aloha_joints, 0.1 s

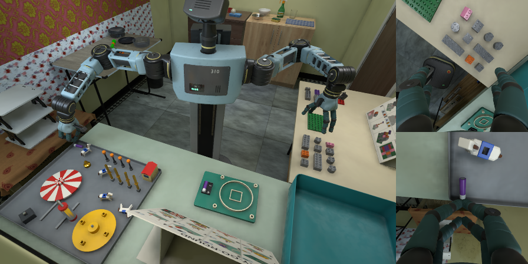R joints 85 109 -101 100 70 -74 5, 281 -645 845, -5 -30 -95, 99 -16 0, 0, tips 19 -5 131, 19 6 131, -19 5 131, -19 -6 131. L joints 85 142 -77 131 -80 95 13, 168 504 978, 0 -1 -100, 92 39 0, 112, tips 19 66 131, 19 -66 131, -19 -66 131, -19 66 131. Torso joints 654. Base. Camera 932 52 1575, -72 -8 -69, -11 99 1
[1.480, 2.473, -1.338, 2.288, -1.393, 1.653, 0.235, 1.00, 0.019, 0.066, 0.131, 0.019, -0.066, 0.131, -0.019, -0.066, 0.131, -0.019, 0.066, 0.131, 1.477, 1.895, -1.770, 1.738, 1.230, -1.296, 0.089, 0.00, 0.019, -0.005, 0.131, 0.019, 0.006, 0.131, -0.019, 0.005, 0.131, -0.019, -0.006, 0.131, 0.654, 0.000, 0.000, 0.000]

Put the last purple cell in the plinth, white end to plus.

[1.480, 2.472, -1.338, 2.288, -1.393, 1.653, 0.235, 1.00, 0.019, 0.066, 0.131, 0.019, -0.066, 0.131, -0.019, -0.066, 0.131, -0.019, 0.066, 0.131, 1.458, 1.867, -1.808, 1.727, 1.213, -1.248, 0.129, 0.00, 0.019, 0.005, 0.126, 0.019, -0.012, 0.122, -0.019, -0.009, 0.123, -0.019, 0.009, 0.123, 0.654, 0.000, 0.000, 0.000]
